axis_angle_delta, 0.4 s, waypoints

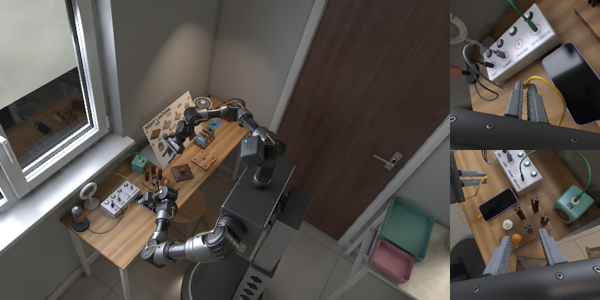R 596 -180 194, 21 50 -84, 92 -40 -1, 45. L 582 67 89, 67 15 -73, -55 -56 -62, 9. Base. Camera -43 867 1744, 19 -63 -76, -88 -46 15

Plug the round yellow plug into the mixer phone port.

right position: -0.1 0.0 0.0
left position: 0.7 -1.0 0.2; rotation: -0.58 -0.09 0.81 17.7; gripper: 0.4
base: 0.0 0.0 0.0
